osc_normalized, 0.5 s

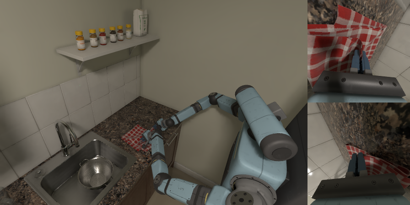R 720 -289 974, 77 0 -64, -64 0 -77, 3. L 730 -120 957, 71 -1 -71, 71 0 71, 3. Camera 200 655 1921, 42 -72 -54, -84 -53 6

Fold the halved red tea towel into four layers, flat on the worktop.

[0.011, -0.001, -0.009, 0.000, 0.000, 0.000, 0.99, 0.012, 0.001, -0.007, 0.000, 0.000, 0.000, 1.00]
